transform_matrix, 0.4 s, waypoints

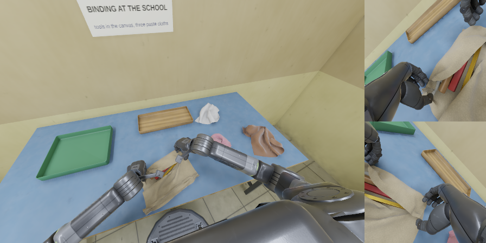R 390 -111 56, -2 5 -100, 93 37 0, 44, tips 15 17 124, 21 76 125, 4 76 125, -12 77 122, -27 79 109. L 347 95 29, 0 0 -100, -100 0 0, 26, tips 16 -27 124, 21 -68 125, 4 -67 125, -12 -67 122, -28 -69 109. Base. Camera 69 -22 663, 66 -19 -73, -27 -96 0
right matrix: -0.372 0.928 -0.021 0.390 0.927 0.372 0.046 -0.111 0.050 -0.002 -0.999 0.056; gripper: 0.044; thumb: 0.015 0.017 0.124; index: 0.021 0.076 0.125; middle: 0.004 0.076 0.125; ring: -0.012 0.077 0.122; little: -0.027 0.079 0.109
left matrix: 0.000 -1.000 0.000 0.347 -1.000 0.000 0.003 0.095 -0.003 0.000 -1.000 0.029; gripper: 0.026; thumb: 0.016 -0.027 0.124; index: 0.021 -0.068 0.125; middle: 0.004 -0.067 0.125; ring: -0.012 -0.067 0.122; little: -0.028 -0.069 0.109
base: 0.000 0.000 0.000

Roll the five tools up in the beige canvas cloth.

right matrix: -0.372 0.928 -0.021 0.390 0.927 0.372 0.046 -0.111 0.051 -0.002 -0.999 0.056
left matrix: 0.000 -1.000 -0.001 0.347 -1.000 0.000 0.004 0.095 -0.004 0.001 -1.000 0.029; gripper: 0.014; thumb: 0.015 -0.032 0.124; index: 0.021 -0.061 0.125; middle: 0.004 -0.059 0.125; ring: -0.012 -0.058 0.122; little: -0.028 -0.060 0.109
